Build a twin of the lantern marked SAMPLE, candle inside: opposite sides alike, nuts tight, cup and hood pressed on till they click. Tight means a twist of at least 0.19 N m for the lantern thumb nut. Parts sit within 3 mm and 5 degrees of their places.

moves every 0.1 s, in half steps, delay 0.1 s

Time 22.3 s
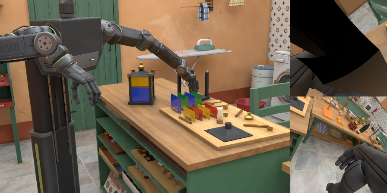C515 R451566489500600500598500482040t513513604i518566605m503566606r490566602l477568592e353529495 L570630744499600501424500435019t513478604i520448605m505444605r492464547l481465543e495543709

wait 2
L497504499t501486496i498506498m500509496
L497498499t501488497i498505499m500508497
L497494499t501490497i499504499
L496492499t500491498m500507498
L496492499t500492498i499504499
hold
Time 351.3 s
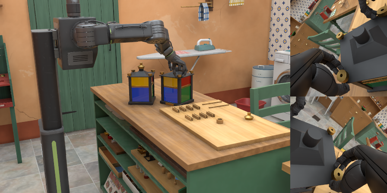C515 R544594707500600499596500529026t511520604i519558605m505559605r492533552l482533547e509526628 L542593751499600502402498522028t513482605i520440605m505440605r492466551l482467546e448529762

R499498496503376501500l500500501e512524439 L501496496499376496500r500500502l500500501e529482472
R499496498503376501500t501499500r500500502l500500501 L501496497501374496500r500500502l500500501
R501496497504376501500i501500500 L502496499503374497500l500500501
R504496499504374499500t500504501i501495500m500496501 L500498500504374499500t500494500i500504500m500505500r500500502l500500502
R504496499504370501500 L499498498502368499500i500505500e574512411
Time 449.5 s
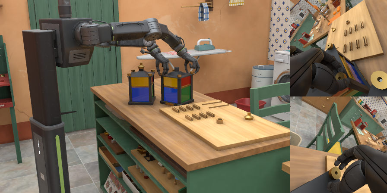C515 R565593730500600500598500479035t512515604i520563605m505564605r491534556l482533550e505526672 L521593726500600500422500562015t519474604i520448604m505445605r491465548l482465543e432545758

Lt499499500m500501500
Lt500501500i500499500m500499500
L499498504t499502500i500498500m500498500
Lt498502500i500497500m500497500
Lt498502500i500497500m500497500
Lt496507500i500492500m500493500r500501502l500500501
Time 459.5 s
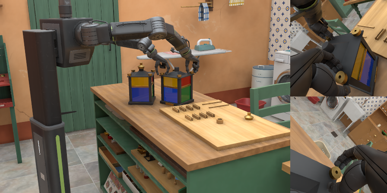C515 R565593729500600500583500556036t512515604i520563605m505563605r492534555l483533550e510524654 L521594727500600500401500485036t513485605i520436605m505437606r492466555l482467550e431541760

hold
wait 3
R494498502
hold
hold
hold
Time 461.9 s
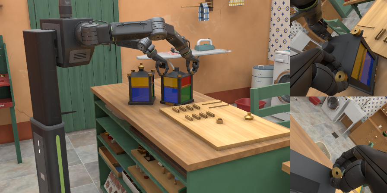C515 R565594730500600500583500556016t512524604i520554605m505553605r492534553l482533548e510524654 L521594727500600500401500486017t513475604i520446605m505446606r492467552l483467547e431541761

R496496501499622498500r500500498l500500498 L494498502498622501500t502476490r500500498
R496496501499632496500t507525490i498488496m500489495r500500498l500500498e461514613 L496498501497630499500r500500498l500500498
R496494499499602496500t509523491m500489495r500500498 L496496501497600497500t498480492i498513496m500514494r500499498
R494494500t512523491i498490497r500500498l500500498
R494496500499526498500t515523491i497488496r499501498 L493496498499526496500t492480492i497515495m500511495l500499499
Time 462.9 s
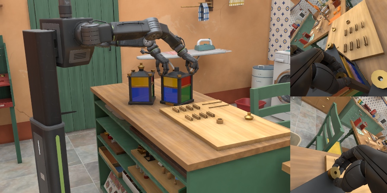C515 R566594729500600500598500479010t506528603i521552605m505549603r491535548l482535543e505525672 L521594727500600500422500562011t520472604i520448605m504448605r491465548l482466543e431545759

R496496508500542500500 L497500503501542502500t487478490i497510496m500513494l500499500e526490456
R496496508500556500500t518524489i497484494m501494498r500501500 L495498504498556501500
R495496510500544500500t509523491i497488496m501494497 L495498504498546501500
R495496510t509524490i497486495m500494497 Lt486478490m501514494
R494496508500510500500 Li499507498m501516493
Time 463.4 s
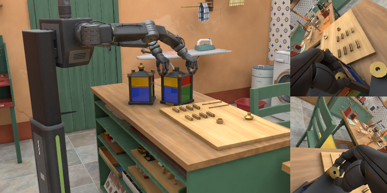C515 R566594729500600500590500456004t505533602i521554605m505545602r492536547l482535543e500530681 L521593726500600499439500579010t517472603i519452604m504447606r491464547l482465543e435544752

Ri497483494m500493497
Rt508512495 Lt502481492i499506498
Rt503505498 Lt504481492m498517493
R493504511m500497500 Li500504499
Rt501501500i498490497 Lm497513495
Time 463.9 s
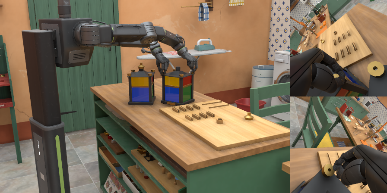C515 R566593728500600500588500453000t514551595i520546603m505539599r492536547l482535543e499531682 L520593726500600499442500581000t513461600i518458602m507452604r491464547l481465543e436543751

Rt501502499m500498500 Lt502494498i498506498
Rt499482509i501510505m501508506r500499504l501499503 Lt501497499i498505498m500504499
Rt499485509i501505504m501505506r500498508l501498507 Li498505498m500502501
Lt501499500
Rt500495503i499497501 Lm500500502
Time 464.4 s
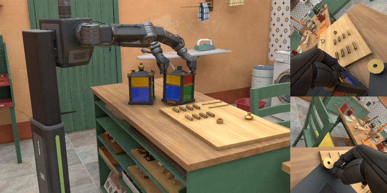C515 R565593729500600500588500453000t513539603i521545605m504543605r492534553l482533547e499531682 L521594726499600500442500581000t514448595i519463601m504466598r491464547l481465543e436543751

Rt501507497i498495498m500496498r500500501l500500501 Li499503500
Rt502519492i497490496m499491495r500500498l500500498 Lt502499499m500501501
Rt503525487i496488494m499489493l501500498 Li498504499m500501501
Rr500500497
Rt503510494m500496498l501501498 Lt501500501m500500502
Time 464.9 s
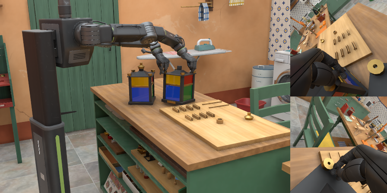C515 R565593730500600500588500453000t513551599i519538603m504535601r492534553l482533548e499531682 L521594726499600500442500581000t514445594i519463602m504468597r491464547l481465543e436543751

Rt502501500r500500498 Lt501501501
Rm500500501r500500498l500500498 Li499504498
Rr500500498l500500498 Lt502501500i499505498
Rr500500498 Li498504498
Rt503500500r499500498l500501498 Lm500500501
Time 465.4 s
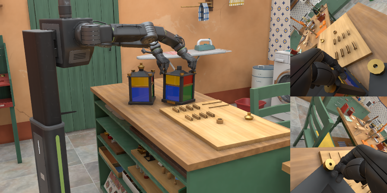C515 R565593730500600500588500453000t512559594i517536602m504531598r492534550l482533545e499531682 L521594726499600500442500581000t514445594i520464602m504468598r491464547l481465543e436544751

Rr499501498 Lm500501501
Li499505498
Rr500501499l500501499
Rr500501499
Rr500501499 Lt502500500i497503498
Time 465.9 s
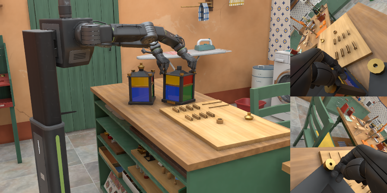C515 R565594730500600500588500453000t512559593i517535602m504531598r492535548l481535543e499531681 L521594726499600500442500581000t513445594i520464602m504468599r491464547l481465543e436544751

hold
hold
Li498505498
Lm500501499
Lm500502498
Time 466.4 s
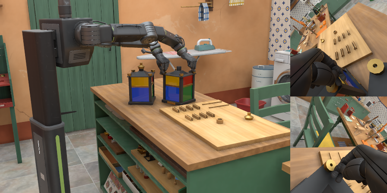C515 R565593730500600500588500453000t512558594i517534601m504531599r492536547l481535543e499531681 L520594726499600499442500581000t512444594i517465601m504467600r491464547l482465543e436544751

Li500504498
R498500501t503498502i500499499m500502501 Lt502504503i500503499m500499500
R495500497t503494505i501501501m500504503 L499496503t502508505i501501500m500498501
R494500496t502492505i501502501m500505503 L496496499t501510506i500499500m500497502
R494500494t502490506i501502502m500505504 L493494498t501511507m500496503
R491500492t502487507i501504502m501506504l501500500 L492496496t501512507i500499501
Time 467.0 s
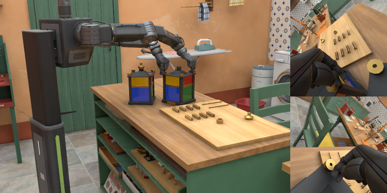C515 R565593729500600500588500453000t512557595i518535602m504532600r492536547l481535543e500530680 L520594726499600499441500581000t513445594i518463603m504468600r491464547l482465543e435544752

R491498492 L492496496t501513507m501495502
R491498492t501486507i501504502m501506503r500500501l501499501 L492498494m501495503
R491496490t501485508m501507503r500499502l500499502 L491496490
R490492489r500499503l500499503 L489492491t500513507
R491482490t500484508i501502501r500499503 L489482493m501494503
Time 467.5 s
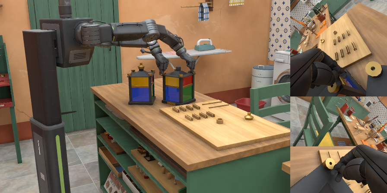C515 R564593728500600500589500454000t513556596i519538604m504533601r492535548l482534544e502527677 L519593725500600500441500581000t513446595i519461604m504468600r491464547l482465543e434544754

R493472498t500483508i500502501m501508504l501499502 L493472498t500514507i500500499m501493503r500500501
R499460504t500478508i501506501m501513504r500499502l500500501 L499462504t500520508i501495501m501488504r500501503l501501502
R506456511i500504500m501511504r500499503l500500502 L506460511t499521509i501494501m501487505r500501503l501502504e511472488
R509460514t500475508i501510500m501517504r500499503l500500502 L509462516t499528510i501488502m501484505r500502506l501502506e513470483
R509472514t499465510i501515502m501521506 L509470516t499533510i501483502m501474506r500501503e513474481
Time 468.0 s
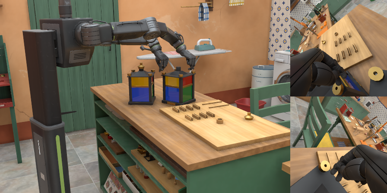C515 R564588728500600500588500453000t513556595i519539604m504534600r492534552l482534547e503524676 L519588725499600500441500581000t514446595i519461604m504467599r491465549l482466545e434541755

R505482509t499460510i501523503m501525506r500500502l500500501 Lt499539510i502477503m501470507r500500502e510482486
Rt499460511i502520504l500500501 Li501478503r500500502
L496494501m501472509l500500501
Rl501499501
R495498497t499463512 Lt500533510m501482506r500500501
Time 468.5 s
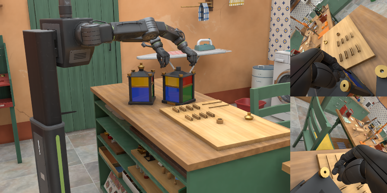C515 R566584730500600500588500453000t514554592i518539600m504533594r492533555l482533549e501525679 L521585727499600499441500581000t512454597i519457601m504449602r492466554l482467550e436538754

Lt501518503i500489501r500500501
Rt499464512
Lm500499500
R494498496 L494498500
hold
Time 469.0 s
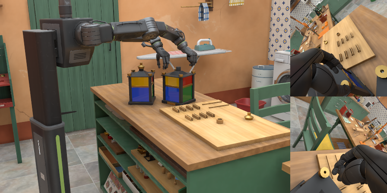C515 R566585730500600500588500453000t514554592i518539600m504533594r492533555l482533550e501525679 L521585727499600500441500581035t513484605i520436605m505437606r492466555l482467550e436537754

hold
hold
hold
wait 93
R496488499t499471513i502514506m501517510
R496480499t499467512i502518505m501523510
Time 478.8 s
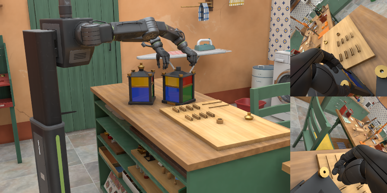C515 R565585730500600500588500453000t514554592i518539600m504533594r492533555l482533550e501525679 L521585727499600500441500581036t513485605i520436605m505436605r492466555l482467550e436538754

R496480499t499465512i503524505m501527511
Rt498457512i503530505m501533511
Rt498455513i503531506m501538511
Rt497449513i503536506m501545511
R496496499t499443513i503544507m501543510
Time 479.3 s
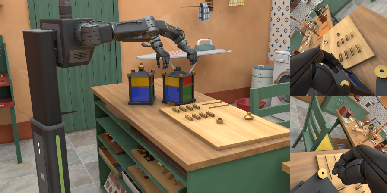C515 R566582730500600500588500453000t512544598i520548603m504553602r492533555l482533550e501523679 L521585727499600500441500581036t513485605i520436605m505436605r492466555l482467550e436538754

Rt501463500i499526499m501526500
Rt501480498i498513498
Ri499506498m500507499
hold
R495498497500498500500t500503501i500499500m500498500 L494498500500498500500
R497502499500474500500t500509501i500493500m500492500 L497500503500474500500
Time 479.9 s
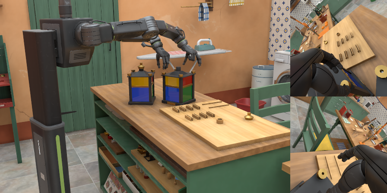C515 R566582730500600500588500453080t512489603i520587605m505589605r492533555l482533550e501523679 L521585727499600500441500581036t513485605i520436605m505436605r492466555l482467550e436538754

R501508502500442500500t500513501i500489500m500487500e523478448 L502504506502442499500
R503510503500414500500m500487500 L505506509501416497500
R504512505500402500500t500507499i500491499m500488500 L507508508499404498500
R506512504502396499500t500506499i500489500m500488500 L504508507497400497500
R506514504502396499500t500510500i500490500m500490500 L506508506497398499500e497476505
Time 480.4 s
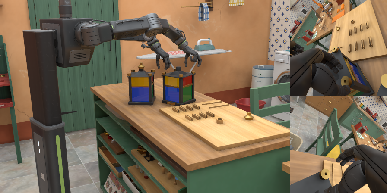C515 R567584731500600499599500490058t512504605i520574605m505574605r492533555l482533550e506520669 L522586729499600501415499553036t513485605i520436605m505436605r492466555l482467550e432535761

R505514503502394499500t500510500i500495500m500495500 L504508505499398498500e507506489
R500514500502394499500t500504500i500497500m500497500 L503506501499396498500e513530475
R499512498502394499500t500503500 L500508500499394498500
R497512499502398499500t500503500i500497500m500497500 L498506501499396498500
R499516498504422499500t500501500i500499500m500499500 L496514499501420497500
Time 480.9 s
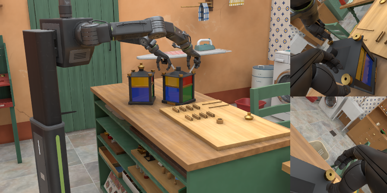C515 R568588731499600498576502565038t512513605i520564605m505564605r492533555l482533550e510526655 L524588730499600499403499478036t513485605i520436605m505436605r492466555l482467550e434536758

R499524498504452499500t500501500m500501500 L496522499501452497500
R497528499i500501500m500501500 L494528500
R494526502 L494526500
R494518502 L494518500
L496510499
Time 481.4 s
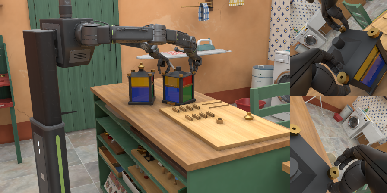C515 R568593731500600500555500583036t512515605i520563605m505564605r492533555l482533550e510532655 L524593730501600500413500451036t513485605i520436605m505436605r492466555l482467550e435539754

hold
hold
hold
hold
hold
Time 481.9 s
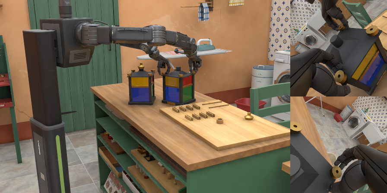C515 R568594731500600500555500583036t512515605i520563605m505564605r492533555l482533550e510533655 L524594729501600500413500451036t513485605i520436605m505436605r492466555l482467550e435539754

hold
R496496501
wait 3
R494496502t500504500i500497500m500497500 L497498503t500497500i500504500m500503500
R495496504t501507499 L498498507t500493499i500502500m500503499
Rt500502500i500498500m500498500 Lt500497500m500502500
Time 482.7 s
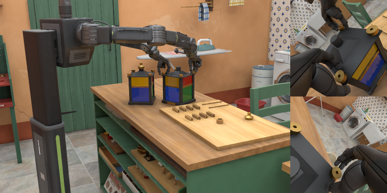C515 R568593732500600500555500583033t513517605i520562605m505562605r492533555l482533550e510533655 L524594730500600500413500451033t513483605i520438605m505438605r492466555l482467550e435539754

R496498501t500504500i500495500m500495500 L497498505t500495500i500504500m500505500
Rt500503500i500495500
R496498499t500504500i500495500m500495500 Lt500496500i500504500m500505500
Rt500504500i500495500m500495500 Lt500496500i500504500m500505500
Rt500504500i500495500m500495500 Lt500501500i500504500m500505500
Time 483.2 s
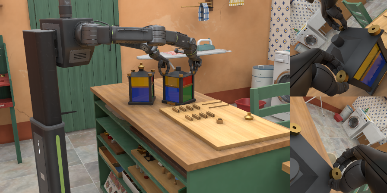C515 R568593732500600500555500583022t513522604i520556605m505557605r492533555l482533550e510533656 L524594730500600500413500451022t513478605i520442605m505443605r492466555l482467550e435539754

Rt500499500i500494500m500499500 Li500505500m500505500
Rt500509497i499496498m500496498 Lt501490497i500503499m500504498r500500499l500500499
Rt502520493i498492497m500492496r500500498l500500498 Lt502478493i499507497m500507496r500500498l500500498
Rt502524491i498491496m499490495 Lt503471489i498511496m500510495
Rt502522492r500500497 Lr500500498l501500498
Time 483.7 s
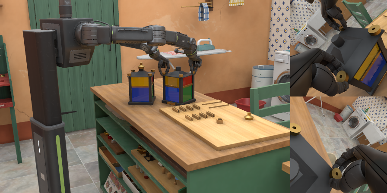C515 R568594732500600500555500583017t513523604i520553605m505554605r492533555l482533549e510533656 L524594730500600500413500451018t513477604i520445605m505447605r492466554l482467549e435539754

Rt502522492i499489496m499489496l501500498 L498498501500506500500t502474490i498512496m500511495r500500498l501500498
Rt502522492r500500498 L498498501500534500500t502475490r500500498e490512516
Rt502523491r500500498l501500498 L498498501500566500500r500500498l500500498
L498498501500592500500
Rt502524491m500488495r500500498l500500498 L498496501499600498500t499474489r500500498l500500498
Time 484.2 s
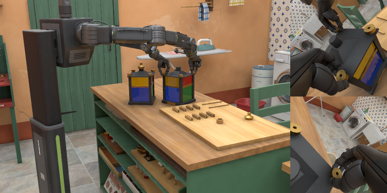C515 R568593732500600500555500583016t513524604i521552605m504554605r492533551l483533546e510533656 L524594731500600500407500464016t515475604i520445605m505448605r492466551l483467546e434540756

Rt503525490i497489496r500500498 L498496501499576498500
L498496501499544496500t495475490r500499498l500499498
Rr500501498l500501499
Lt498476490i499514496m499507497r500499498
hold
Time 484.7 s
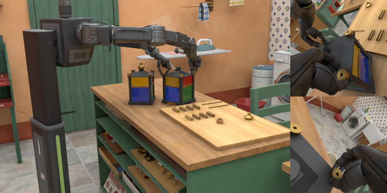C515 R568593732500600500555500583016t513524604i519552605m504553605r492534548l482533544e510533656 L524594731500600500401500510014t515474604i519444605m506450604r492466548l482466544e431542761

hold
L498496494500528500500
Rt502526490i499489496r499501499l500501499 L499498496501554502500
L499496496500574500500
L498498494500576500500t497476490r500499499l500499499
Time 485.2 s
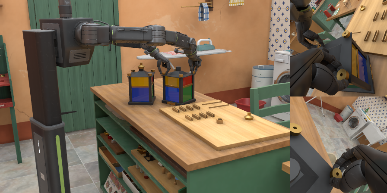C515 R568593732500600500555500583016t513524604i519552605m504553605r492534548l482534543e510533656 L524594731500600500402500522014t515474604i520444605m504451604r492465547l482466543e431543761

L498496492499556498500
Lt493476489i498516494m501503498
Rm500488494r500501500
L496496493t496475490i497518494m501504499r499499500
Lt504478492
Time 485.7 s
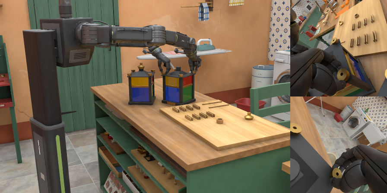C515 R568594732500600500555500583016t513524604i520551605m505553605r491535547l482535543e510533655 L525594731501600500415501553008t506469602i520444605m505453603r492464547l482465542e432545757

Lt510483494i498515496m500507497
Rt501514496i499495498m500494498 Lt511488495i498512496m500504497r500500501l500500501
Rt499500500i499500500m500499500 Lt509500500i499504498m500495500r500500503
Rt500499500i500501500m500501500 Lt506515503i499495500m500485502r500502506l501501504
Rt500499500i500502500m500502500 Lt505520504i500492500m500484503r500502507l501502506
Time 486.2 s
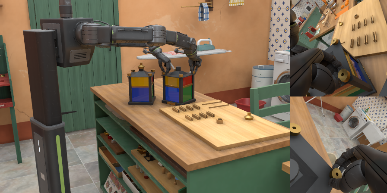C515 R568593733500600500555500583018t513522605i520552605m505553605r491535547l482535543e510532655 L525594731501600500416501554005t504466601i520444605m505452603r491464549l481465543e432545757

Rt500499500i500502500m500502500 Lt507520503i500491500m500484502
Rt500498500i500502500m500503500 Lt508514501i500495500m500493500r500501503l500501503
Rt500493500i500509500m500509500r500500501l500500502 Lt504504500m500498500
Rt500494500i500510500m500509500r500499505l500499503 Lt501499500i500501500l500500501
Rm500505500l500498505
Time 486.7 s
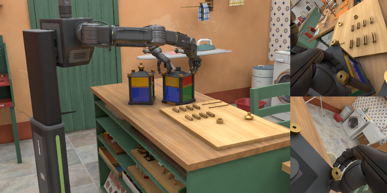C515 R568593732500600500555500583030t513517605i520559605m505561605r492535548l482535544e510533656 L524593730500600500416501554039t513487604i520436605m505436605r491467555l482467549e432545757

Ri500502500r500499503
Rr500500502l500500503
Rr500500502l500500501
Rt500499500i500501500m501501500l501500501 Lt500501500i500499500m500499500
R496496499r500500502l501500501
R496494499 L496496499
R495492497l500500501 L496492499
R495482497 L494480502t500499500i500501500m500501500e503482503
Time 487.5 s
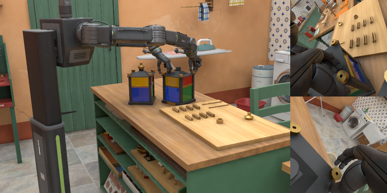C515 R568593732500600500555500583038t513514605i520565605m506565605r492534555l482533549e510533656 L524593731500600500416500554038t513486604i520436605m505435605r491467555l482467550e432545757

R493466498 L492462502500498500500e502476508
R492444494t500503500i499499500m500499500 L489450506500490500500e499472517
R488424489t500508499i499497500m500497499r500500499l500500499 L483446507500478500500e490470528
R485410480t500503500i500499500m500499500r500499501l501500500 L480450509500466500500e481464538
R483400474t500498500e503444463 L476452512500456500500e481464538
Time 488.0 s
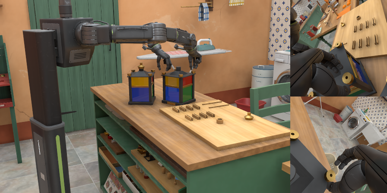C515 R568586732500600500555500583034t513517604i520564605m506564605r492534555l482533550e511528653 L524587731500600500413500550036t513485604i520437605m505436605r491467555l482467550e431540760

R483404472l500500501 L475454512500454500500e479466534
R484416476 L473454513500452500500e484464528
R488440481 L473456513500452500500e481460527
L473456515500452500500
L473456513498452501500
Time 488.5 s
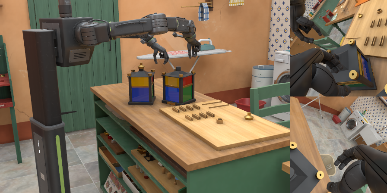C515 R565568726500600500555500583036t513515604i520564605m506563605r492533556l482533550e511518644 L519577734500600500401500517036t513485604i520437605m505436605r491467555l482467550e426531769

L473454513498452501500
R496496499 L472458511500456500500
L476464510500460500500
L482472508500470500500
L489484506500482500500
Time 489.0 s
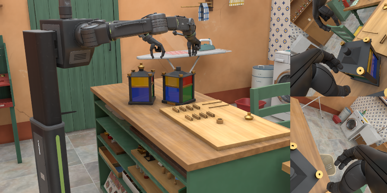C515 R565567726500600500555500583036t512515604i520564605m506563605r492533556l482533550e511518644 L514569736500600500401500486036t513485604i520437605m505436605r491467555l482467550e425525771

hold
L496496501
hold
hold
hold
B496495506
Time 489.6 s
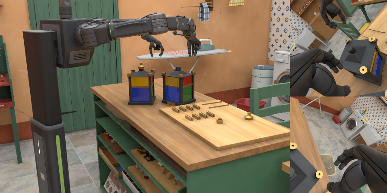C515 R565567726500600500555500583036t512515604i520564605m506563605r492533556l482533550e511518644 L514567737500600500402500481036t513485604i520437605m505436605r491467555l482467550e425524771

B490487516
B484477527
B478467537
B472459547
B468453555
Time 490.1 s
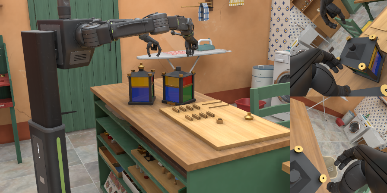C515 R561567729500600499549500587036t512515604i520564605m506563605r492533556l482533550e514518642 L509567736500600499404500474036t513485604i520437605m505436605r491467555l482467550e418524763

B466448560
B464445563
B463444564
B464444564
B465447561
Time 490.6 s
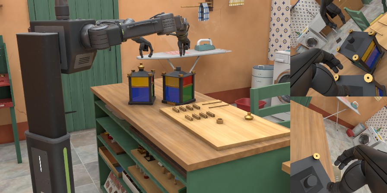C515 R550567732500600500529500596036t512515604i520564605m506563605r492533556l482533550e522518638 L497567728500600500412500453036t513485604i520437605m505436605r491467555l482467550e402524735

B468452556
B472458548
B477466539
B482475529
B489485518
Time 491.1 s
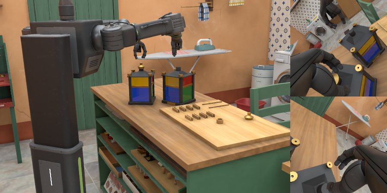C515 R540567733500600500510500600036t512515604i520564605m506563605r492533556l482533550e529518637 L489567719500600500422500437036t513485604i520437605m505436605r491467555l482467550e394524708

B496494508
hold
hold
hold
hold
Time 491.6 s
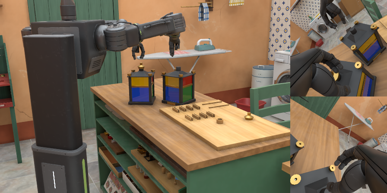C515 R537567735500600500506500600036t513515604i520564605m506563605r492533556l482533550e531518636 L487568718500600500425500434036t513485604i520437605m505436605r491467555l482467550e393524703

hold
hold
hold
hold
hold
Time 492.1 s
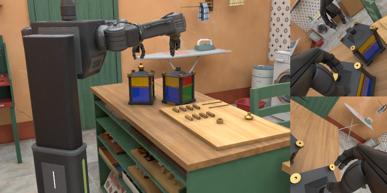C515 R538567734500600500507500600036t513515604i520564605m506563605r492533556l482533550e531518636 L487567717500600500425500434036t513485604i520437605m505436605r491467555l482467550e393524703

hold
hold
R518500477t500502500i500498500m500498500 L471492514t500502500i500498500m500498500
R543504457500504500500t500505500r500501499l500500499 L443486531
R572518431500514500500t500502500l501500500 L410484548500502500500
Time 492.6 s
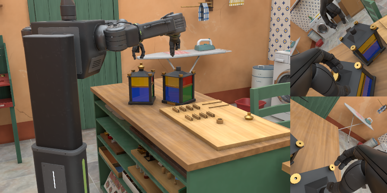C515 R539567733500600500507500600034t513516604i520563605m506562605r492533556l482533550e532519634 L486567719500600500425500434037t513486604i520436605m505435605r491467555l482467550e390524704

R590532412500528500500t500505500i500498500m500498500 L391484554
R598544401500538500500t500499500i500499500m499500500e538512423 L377488556500504500500e387500515
R601552396500544500500r500500501e532510423 L372492554500504500500e380500511
R602554394500548500500i500501500m500501500 L369494549500506500500e381504502
R602556392500548500500 L365496543498506501500e381504494
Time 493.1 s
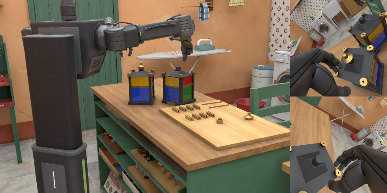C515 R558575715500600500528500596031t513518604i520561605m505561605r492534555l483533550e540521617 L464565730501600501423501436040t513487604i520435605m505434605r491467555l482467550e367524707

R601560390500548500500 L365498537498506501500
R601562390499548498500 L365498531499506503500
R597564389497550499500 L362498523501506502500
R590566389497550499500 L361498517501508502500
R586566388500550500500 L359498512500508500500
